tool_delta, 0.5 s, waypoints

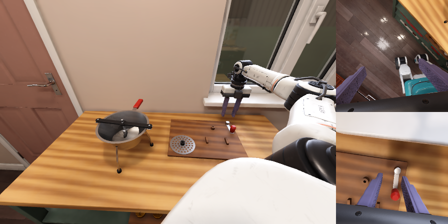R 340 428 609, 0 100 0, 100 0 -8, 46. L -381 50 -61, 0 100 0, 65 0 76, 128. Base. Head -50 34. Camera 517, 0 56 83, 100 0 0

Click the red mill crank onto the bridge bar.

R507513531499501498500 L500500500 B500500500
